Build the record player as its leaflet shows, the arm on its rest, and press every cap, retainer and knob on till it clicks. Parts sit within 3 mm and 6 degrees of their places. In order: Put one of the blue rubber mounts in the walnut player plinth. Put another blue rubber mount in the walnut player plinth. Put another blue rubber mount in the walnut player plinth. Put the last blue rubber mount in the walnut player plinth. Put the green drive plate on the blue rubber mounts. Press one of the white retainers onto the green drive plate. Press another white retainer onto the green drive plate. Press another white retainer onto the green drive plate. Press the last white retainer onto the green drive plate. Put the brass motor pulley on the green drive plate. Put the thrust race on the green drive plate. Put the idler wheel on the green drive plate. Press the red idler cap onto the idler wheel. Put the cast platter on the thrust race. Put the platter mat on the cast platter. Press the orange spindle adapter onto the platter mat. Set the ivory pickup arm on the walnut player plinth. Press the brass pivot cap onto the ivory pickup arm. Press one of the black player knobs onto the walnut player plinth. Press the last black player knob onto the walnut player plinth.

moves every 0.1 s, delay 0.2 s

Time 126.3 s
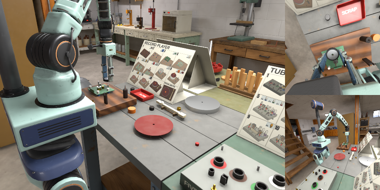C524 R452589523499600499561500421050e459463456

R499513500
R499513500
R500514500
R500515500
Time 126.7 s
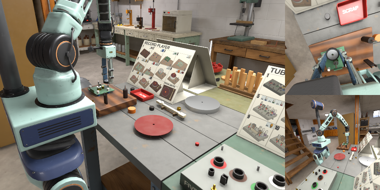C524 R452592523499600499561500421050e459465458

R500513500
R500509500
R500504500
hold
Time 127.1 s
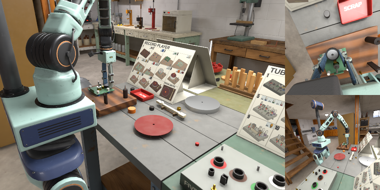C524 R452599523499600499561500421050e459468461

hold
hold
R500502500500500500515
hold
hold
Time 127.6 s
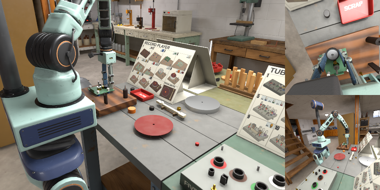C524 R452599523499600500561500421050e459468461

hold
R500496500
R500490500
R503481496
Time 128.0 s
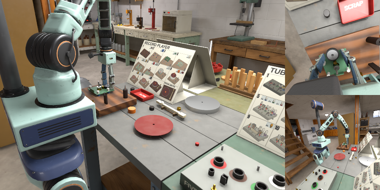C524 R452600523499600500561500421065e459468461

R509470490
R517467481
R524473471
R530481465e509481465
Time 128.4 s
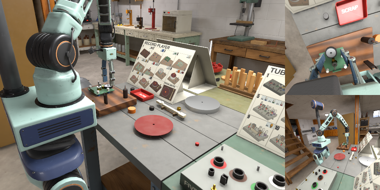C524 R454592521499600500561500421065e459463456

R532487462
R534492460499500500496
R533495461
R533498461499500500488
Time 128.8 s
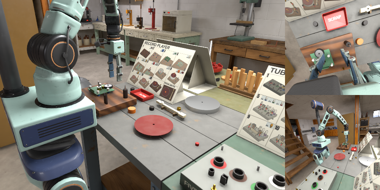C524 R466582506499600500561501421065e462454441

R534500460
R534501460500500500490
R534502460
R534504460499500499489
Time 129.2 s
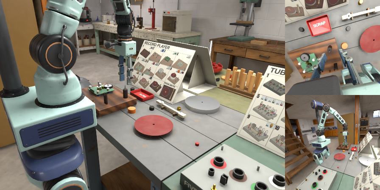C524 R481581489499600500561501421053e464450429

R534505461499500499500
R534506460499500500490
R533507460
R533508460
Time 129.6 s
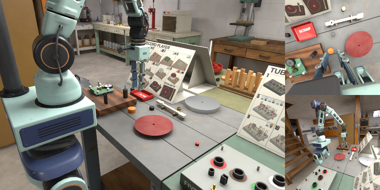C524 R494582474499600500561501421036e466448421

R533508461500500499500e515504483
R533509462
R533510461
R533510462
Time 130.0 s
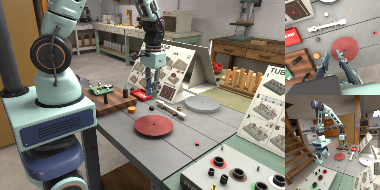C524 R511586455499600500561501421029e472449414

R533511462
R532513461
R532513461
R532514462
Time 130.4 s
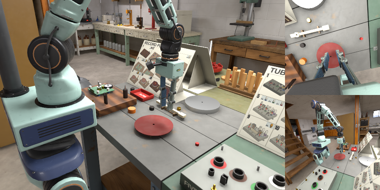C524 R526591438499600500561501421029e481453407

R532516462
R531517463
R529517466
R522515474
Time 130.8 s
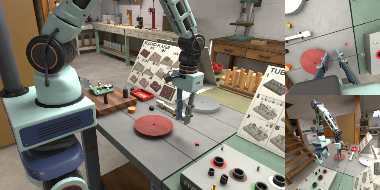C524 R540597421499600500561501421029e490459399

R514511484
R508507492
hold
R500501499
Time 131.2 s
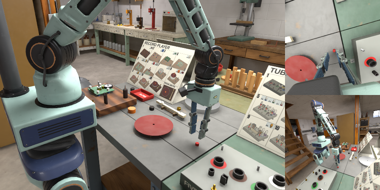C524 R550603410499600500561501421029e497466393

hold
hold
hold
R500504500
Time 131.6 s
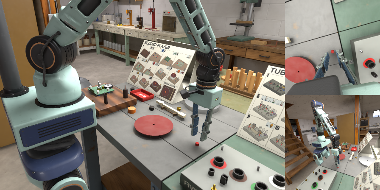C524 R551604409500600500561500421029e498467393

R499508500
R499514499
R499517499
R500515500
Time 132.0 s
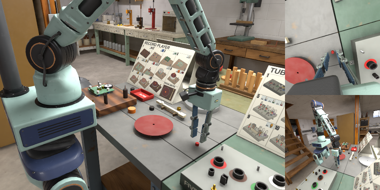C524 R551606409500600500561500421030e499468393

R500510500
R500505500
hold
hold
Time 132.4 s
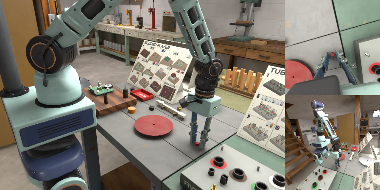C524 R551612408500600500561500421029e502471394

R499500500500500500495
hold
R500500500
hold
R500500500500500500475
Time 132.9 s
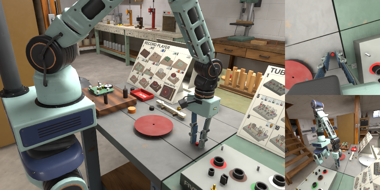C524 R551613408500600500561500421024e502471394

hold
hold
hold
hold
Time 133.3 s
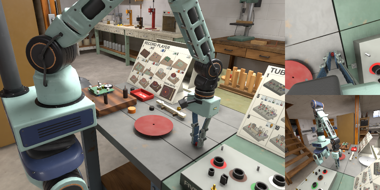C524 R551613408500600500561500421014e502471394

hold
R500493501e496496495
R498485503e491491496
R490477511
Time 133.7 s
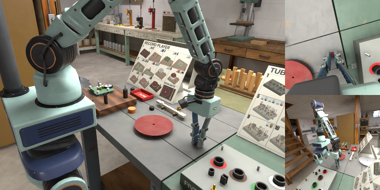C524 R551613408500600500561500421013e502471394

R481471522
R474472532
R470476537
R467479539
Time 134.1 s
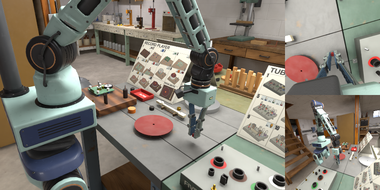C524 R546603413500600500561500421013e495464395

R467482539
R466484540
R466486541
R467487541
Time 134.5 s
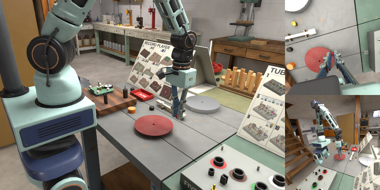C524 R532593430501600500561499421013e484455404

R466488541
R466489540
R466490541
R465491542
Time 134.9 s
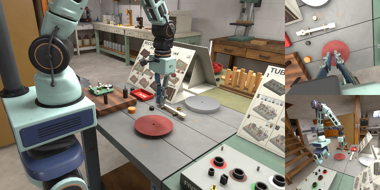C524 R517588448500600500561499421013e474450412

R465491542
R465492541
R466493541e495501514
R465494543
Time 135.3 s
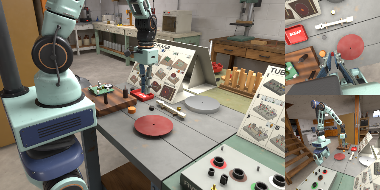C524 R503584464500600500561500421013e467448419

R466495542
R465497541
R464498542
R465499542
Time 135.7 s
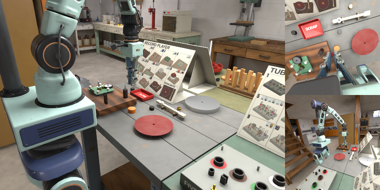C524 R485580484500600500561500421013e464449426

R466501542
R465504543
R466507541
R467511539
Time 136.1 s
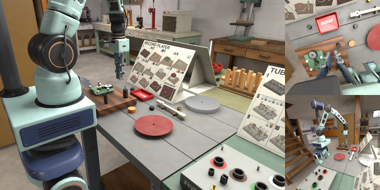C524 R469580503500600500561500421013e462452438

R471515534
R481515523e500516522
R489512513
R496506505
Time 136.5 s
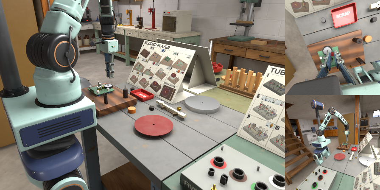C524 R456584518500600499561500421013e459460452

R499502502
hold
hold
hold
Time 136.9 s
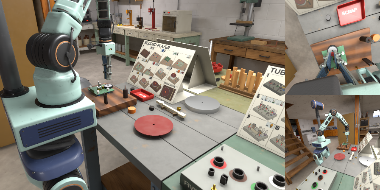C524 R452588523500600500561500421013e459462455

hold
R500505499
R500510499
R500514499
R500515500
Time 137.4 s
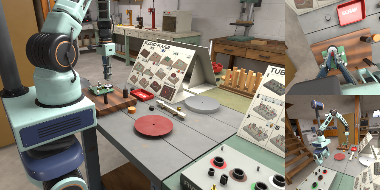C524 R452589523500600500561500421013e459463455

R500514500
R500512500
R500510500
R500509500
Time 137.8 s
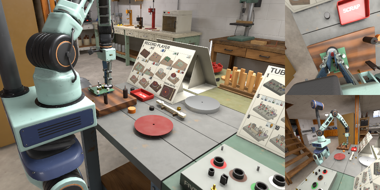C524 R452595522500600500561500421013e460466458

R500507499
hold
hold
R500505499
R500503499
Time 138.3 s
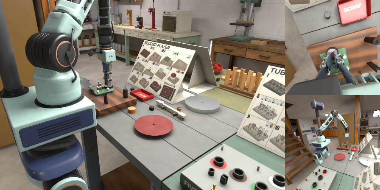C524 R452597523500600501561501421013e460466460

R500501499
R500500499
R500499499
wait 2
R500499500499500500515
hold
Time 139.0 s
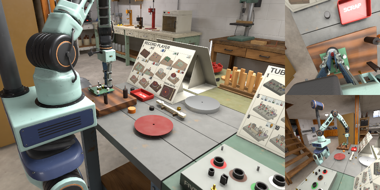C524 R452597523500600501561501421013e460466459

hold
R500500500
R501497500
R502491499
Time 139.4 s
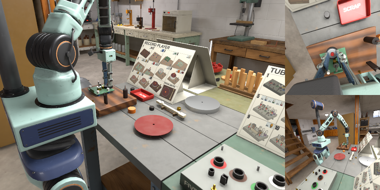C524 R452596522500600500561500421028e460466459

R511486494
R525484485501500500500
R538486478501499499500
R544490475501499499500
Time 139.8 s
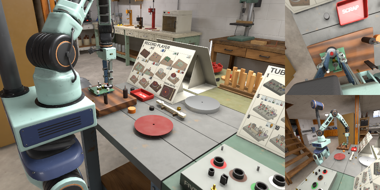C524 R454593521500600500561500421028e460464457

R546494474501499499500
R547497473501498499500
R547498474502498498514
R545499476502498498500
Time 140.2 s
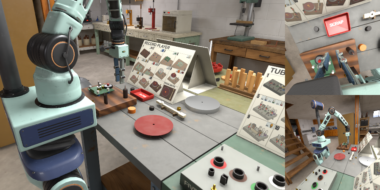C524 R472588511501600502562501422028e466459446

R542500478501499498535e517499482
R542500479501499498500e517501483
R541501480501498499534
R541502480501499499500
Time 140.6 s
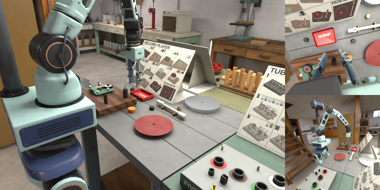C524 R490588502503600505564502423047e473457437

R542502481501499498540
R542502481501498498500
R542502482502498498537
R543503483502499498500
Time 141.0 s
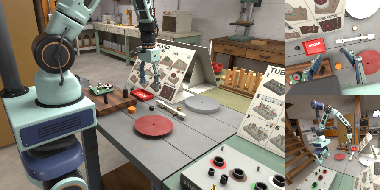C524 R511588492505600507566502425096e480458430

R543504484501499498516
R547505485501499498500
R550507486502498497500
R551508489502498497500
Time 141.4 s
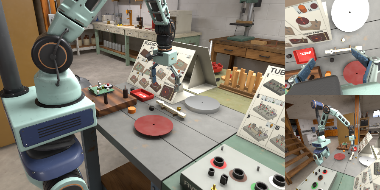C524 R527589486506599509568502426135e488462425

R550509493502498497500
R546510499502499498500
R543510503502499497500
R537510507502498497500
